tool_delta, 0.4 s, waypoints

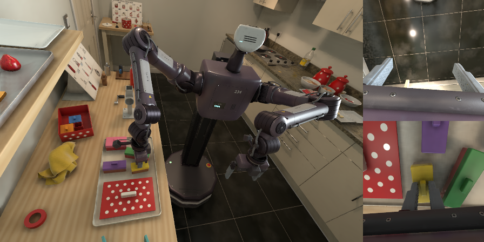R -77 680 449, 0 100 0, -33 0 94, 18. L 356 595 376, 0 100 0, 100 0 2, 110. Base. Camera 739, 11 66 75, 99 -17 0

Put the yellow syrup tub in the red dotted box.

R500500498500500500482 L500500500500500500500 B500500500
